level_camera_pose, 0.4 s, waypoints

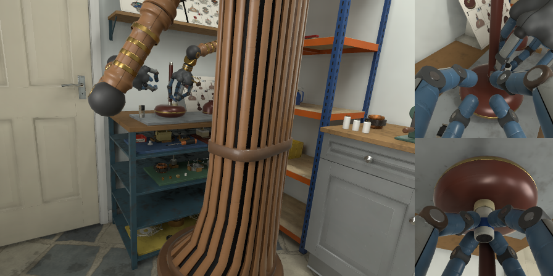R -183 139 1541, -35 92 19, -91 -28 -30, 22, tips 0 -20 179, 21 0 179, 0 22 178, -21 -1 178. L -300 56 1431, 39 29 87, 73 -68 -10, 29, tips 0 24 179, 25 0 179, 0 -24 179, -24 0 179. Base. Camera 1123, 1 24 97, 100 -6 0
R454535635465592519409472470022t500500500i500500500m500500500r500500500 L425514608539529587573432490029t500500500i500500500m500500500r500500500 B500500500

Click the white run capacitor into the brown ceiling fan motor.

R455537635466592519409472470008t500508496i487499493m500488495r510501495 Lt500499500i501500499m501500499
